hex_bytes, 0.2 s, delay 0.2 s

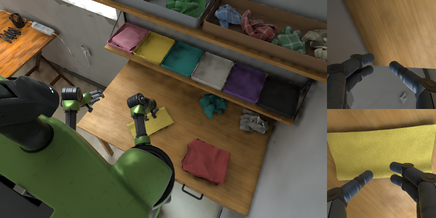R -69 1146 616, 0 100 0, -85 0 -52, 27, tips 0 -23 145, 12 22 147, -12 22 146. L -368 1045 686, 52 64 57, -66 72 -21, 25, tips 0 21 145, 12 -20 146, -12 -20 146. Base. Camera 2017, 1 86 50, 100 -1 0

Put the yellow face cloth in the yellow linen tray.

8147F98D67FA80B81D767800800800800800800800800800800800800800800800CDF800800800800800800800800800800800800
